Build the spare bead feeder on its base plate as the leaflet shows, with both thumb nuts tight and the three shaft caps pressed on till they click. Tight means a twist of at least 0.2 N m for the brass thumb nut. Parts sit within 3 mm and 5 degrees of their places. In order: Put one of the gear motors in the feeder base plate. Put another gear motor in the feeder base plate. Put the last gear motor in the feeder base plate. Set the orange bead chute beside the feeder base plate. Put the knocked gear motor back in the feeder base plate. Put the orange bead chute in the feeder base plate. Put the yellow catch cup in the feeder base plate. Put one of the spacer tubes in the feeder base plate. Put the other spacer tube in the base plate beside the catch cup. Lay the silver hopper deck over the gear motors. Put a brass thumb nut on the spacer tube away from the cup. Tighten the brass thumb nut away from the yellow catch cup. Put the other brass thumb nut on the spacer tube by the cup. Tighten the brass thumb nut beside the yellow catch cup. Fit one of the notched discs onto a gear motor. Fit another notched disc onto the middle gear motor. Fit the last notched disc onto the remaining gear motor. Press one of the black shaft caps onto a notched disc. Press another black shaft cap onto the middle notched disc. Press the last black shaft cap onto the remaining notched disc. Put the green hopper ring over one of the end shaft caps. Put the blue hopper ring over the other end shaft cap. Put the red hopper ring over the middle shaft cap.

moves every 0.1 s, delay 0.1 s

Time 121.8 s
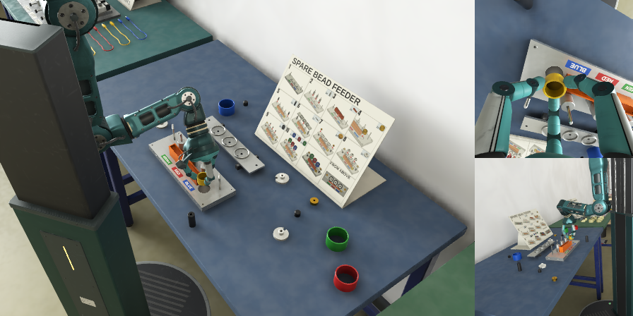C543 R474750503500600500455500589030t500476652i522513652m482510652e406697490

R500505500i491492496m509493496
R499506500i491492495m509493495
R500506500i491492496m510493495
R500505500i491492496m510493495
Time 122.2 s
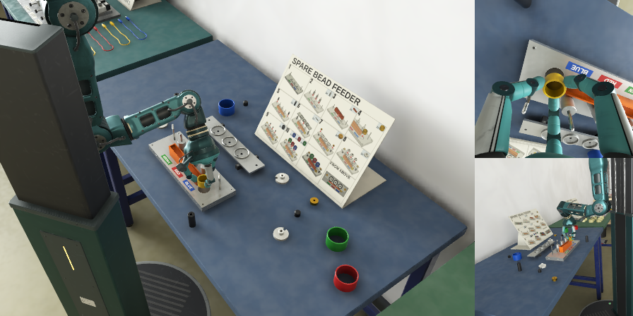C543 R474752503500600500455500589030t500476652i522513652m482511652e406697490

R500505500i491492495m510493495
R500506500i491492495m509493495
R500506500i491492495m509493495
R500505500t500509496i491492496m509493495
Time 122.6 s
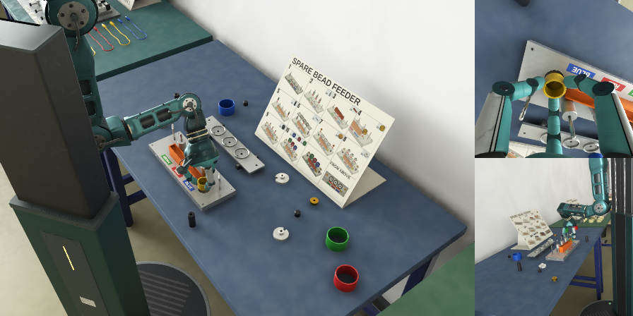C543 R474755503500600500455500589030t500476652i522513652m482510652e406697490

R500505500i491492496m509493495
R500505500i491492496m509493495
R500505500i491491496m509493496
R500506500i491491496m509493496
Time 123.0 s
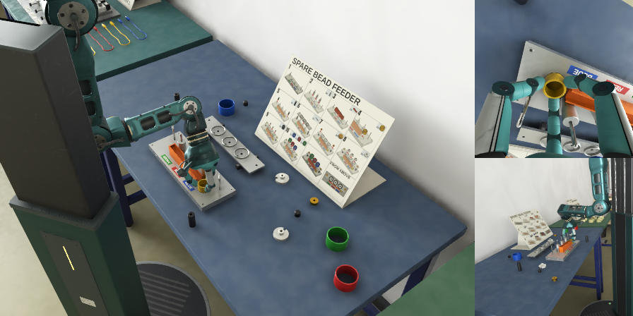C543 R474757503500600500455500589030t500476652i522513652m482510652e406697490

R500505500i491491496m509493496
R500503500i491491496m510493496
Ri491491496m510493496
Ri491491496m509493496
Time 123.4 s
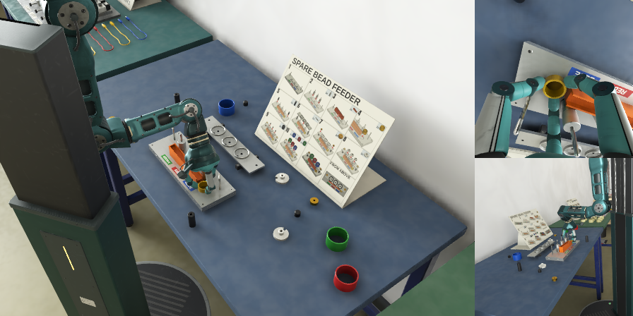C543 R474759503500600500455500589030t500476652i522513652m482510652e406697490

Rt500510496i489490495m511492494
Rt500508497i491492496m509493495
R500500500t500503499i497497499m503498499
Rt500499500i501500500m499500500
R500499500t500499500i501501500m499501500
Rt500498500i502501500m498501500
R500498500t500498500i502501500m498501500
R500495500t500495500i504502500m495503500
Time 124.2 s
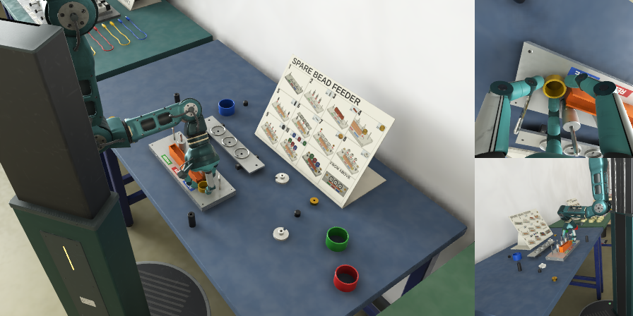C543 R474759503500600500455500589035t500474652i524514652m480512653e406697490

R500485500t500496500m493504500
R500473500i501501500
R500460500m497502500
R500451501
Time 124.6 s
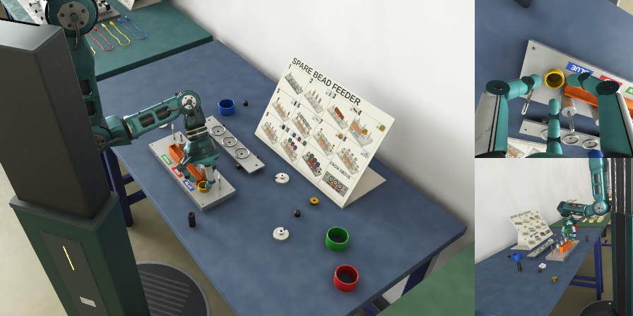C543 R474750503500600500455500589045t500469652i527516652m473515653e406697490

R500447505500498500500
R500451511500495501500
R500465524499489501500t500499501
R500482537499483501500
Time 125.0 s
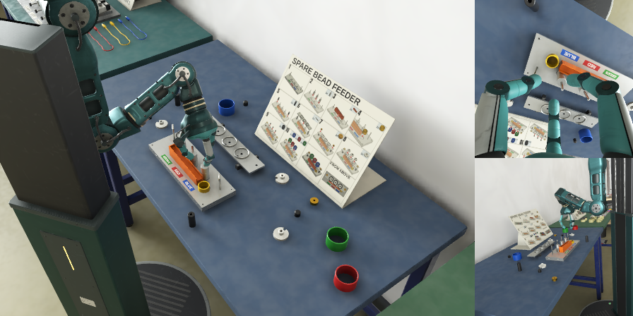C543 R474729506501600501450500587045t500469652i527515652m473516653e410697492

R499495545500481500500
R498503548501481500500
R498507550501481500500
R497509551500481501500
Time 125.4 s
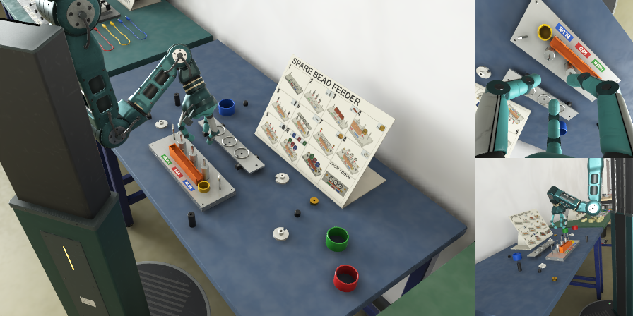C543 R473727525500600500428501570046t500468653i527515652m473516653e415697496

R495510553500482500500
R493510554501483500500
R491510554501483500500
R489510554501484500500
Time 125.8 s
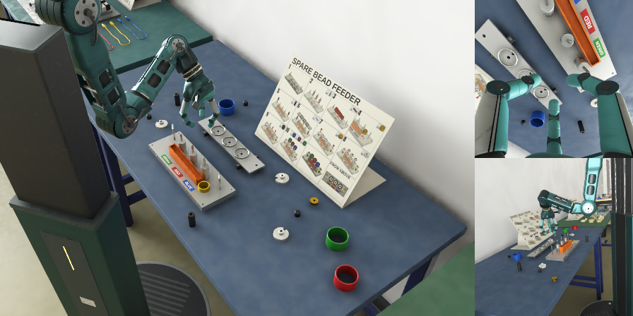C543 R470731548500600499412501548046t500468653i527515652m473516653e420696504

R486510552501485500500
R484510552501485501500
R483510551501486501500
R481510551501487500500
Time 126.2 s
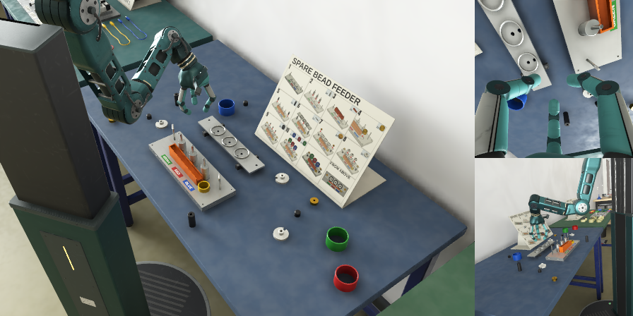C543 R464736571500600499404500527046t500468653i527515652m473516653e422694515

R479510549501487500500
R477510548501488500500
R475510548501488500500
R474509547501489500500
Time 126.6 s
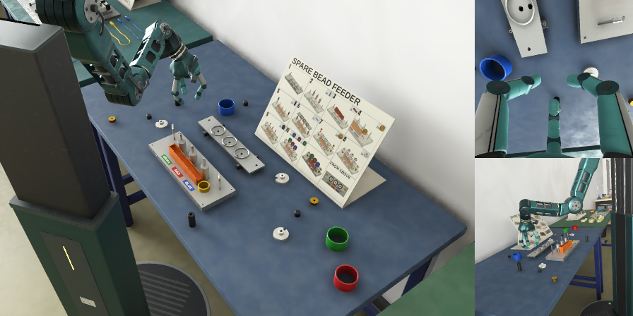C543 R455740592500600499400501508046t500468653i527515652m473516653e421689528

R476508543501491500500
R478507538501492501500
R483506529501493501500
R488504520501496500500
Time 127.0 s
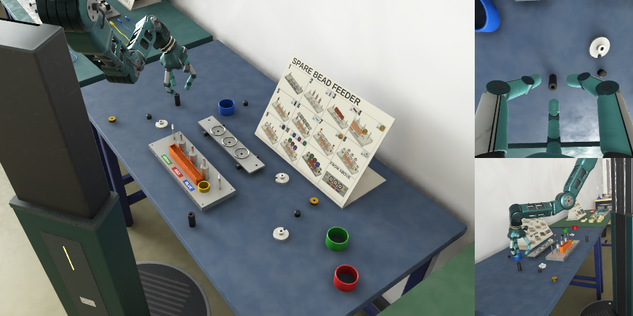C543 R445744610500600499400500494046t500468653i527515652m473516653e419681543

R494502511501498500500
R498500503
hold
R500500499
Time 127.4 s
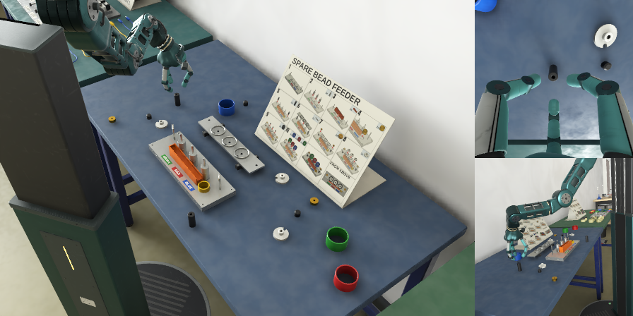C543 R442744614500600500400500491046t500468653i527515652m473516653e418677548

R500502500t500504500i498499501m503498500
R501510500t500506500i496498501m505497500
R501518500t500506500i496497500
R501523500t500506500i494497500m505497500
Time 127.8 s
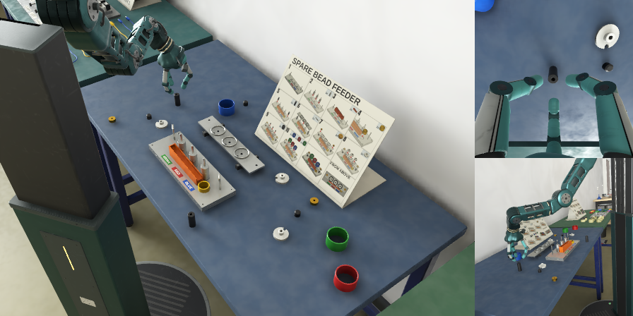C543 R443747614500600500400500492039t500473653i525514653m476514653e418677548

R501524500t500506500i494497500m505497500
R500517500t500506500i495497500m505497500
R500510499t500506500i494497500m505497500
Rt500506500i494497500m505497500
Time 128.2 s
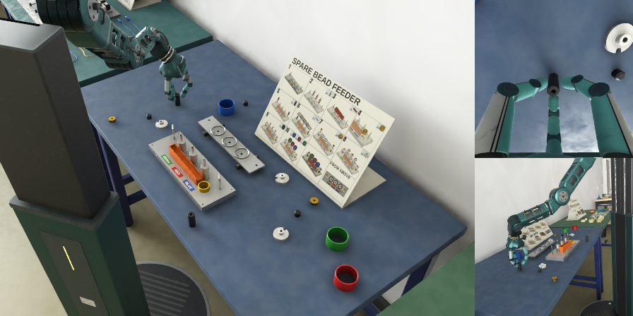C543 R443756614500600500400500492025t500480653i518511653m482511653e418674551

Rt500506500i494497500m505497500
Rt500506499i494497499m505497499
Rt500501499i496498499m501499499
Rt500506497i493496496m508495496
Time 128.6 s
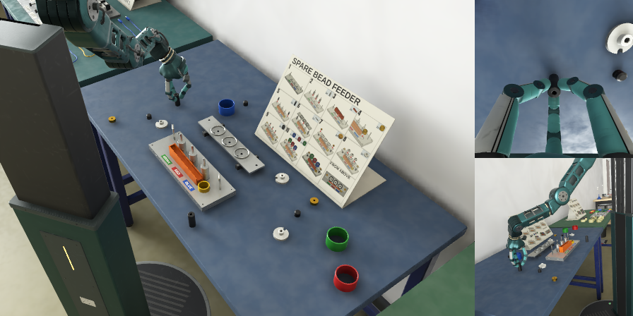C543 R443756613500600500400500492016t500485654i514508654m485509654e418674551

Rt500511494i487493492m514492492
Rt500515492i483490489m519489489
Rt500514493
R500499500
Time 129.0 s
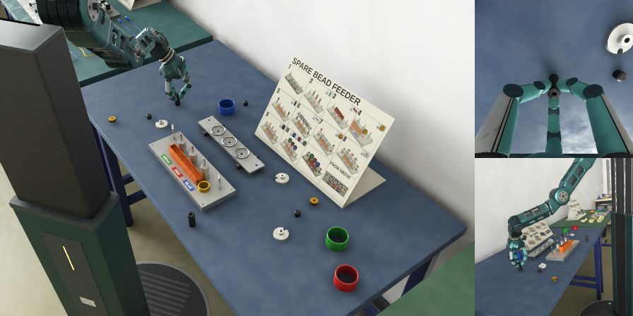C543 R443756613500600500400500492013t500487652i512507652m485509653e418674551

R500497499i484491491
R500492490
R501487479
R502483468
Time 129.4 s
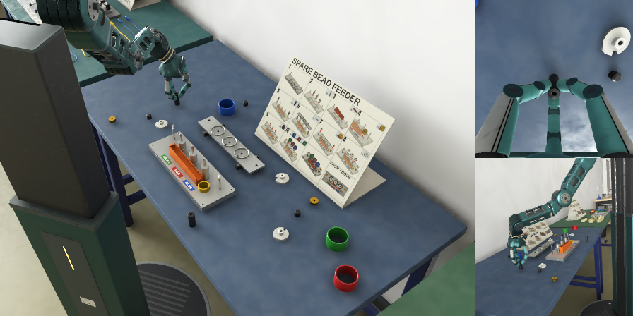C543 R443754611500600500400500492013t500487652i512507652m485509653e418677548

R502479461
R502477457
R502476455
R503475454
